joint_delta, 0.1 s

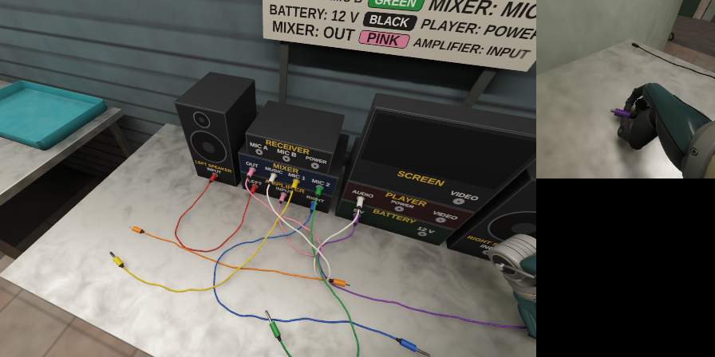R joints 76 86 -123 86 -114 84 21, 217 -650 15, 2 -53 -85, -100 -3 0, 1, tips 17 35 105, 20 58 107, 7 44 70, -10 40 62, -21 39 55. Torso joints 709. Base. Camera 131 -11 649, 67 -3 -74, -5 -100 0

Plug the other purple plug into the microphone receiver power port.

R527563529577425539453499t501505499i500493498m500500497r500500497l501501499 B500500500
